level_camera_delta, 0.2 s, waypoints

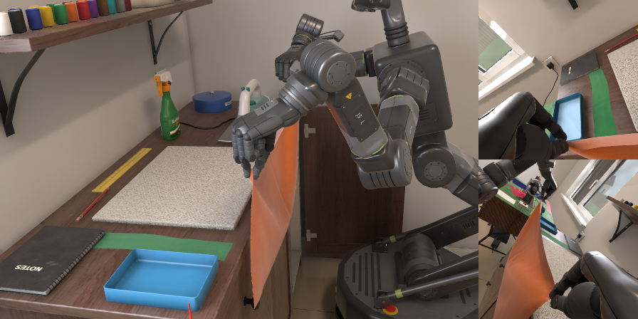R 129 322 1278, -16 95 -26, -50 -31 -81, 0, tips 11 43 125, 18 51 126, 6 45 63, -10 43 56, -22 41 51. L -6 322 731, -17 99 -3, 98 17 14, 0, tips 13 -38 125, 17 -49 125, 6 -45 63, -10 -42 56, -22 -42 51. Camera 1301, -3 38 93, 100 7 0

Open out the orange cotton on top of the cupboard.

R500500500t505520493i502481492m500500500r500500500l500500500 L500500497500500500501t503479492i504519491m500501501r500500500l501501500
